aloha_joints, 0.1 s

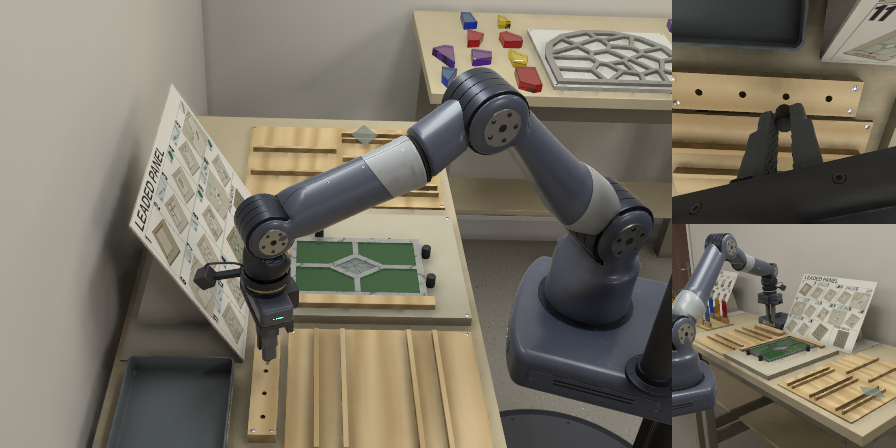R joints -40 52 54 0 74 1, 510 373 55, 0 0 -100, 63 -78 0, 14. Torso joints 455. Base. Camera 162 1225 966, 23 -77 -60, -95 -31 4
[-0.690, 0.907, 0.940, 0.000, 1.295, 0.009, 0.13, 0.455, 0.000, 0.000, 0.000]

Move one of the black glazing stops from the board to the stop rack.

[-0.690, 0.910, 0.945, 0.000, 1.288, 0.009, 0.00, 0.455, 0.000, 0.000, 0.001]
